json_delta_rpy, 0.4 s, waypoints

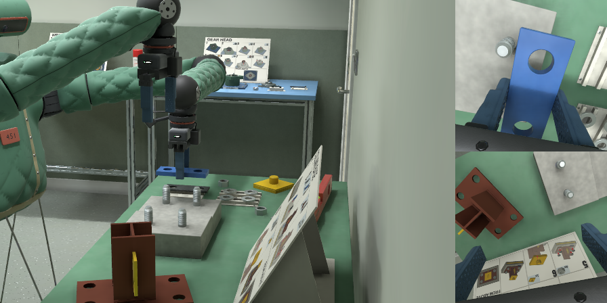R 739 -353 344, 0 0 -100, 0 100 0, 110. L 674 -46 126, 0 0 -100, -14 99 0, 48. Camera 1267 -1611 602, -28 93 -24, 96 29 2

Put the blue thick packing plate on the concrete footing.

{"right": {"position": {"x": -0.1, "y": 0.2, "z": 0.1}, "rotation": {"roll": 0.0, "pitch": -0.1, "yaw": 0.0}}, "left": {"position": {"x": 12.7, "y": -33.5, "z": -1.2}, "rotation": {"roll": 0.0, "pitch": 0.1, "yaw": -0.8}, "grip": 0.34}}
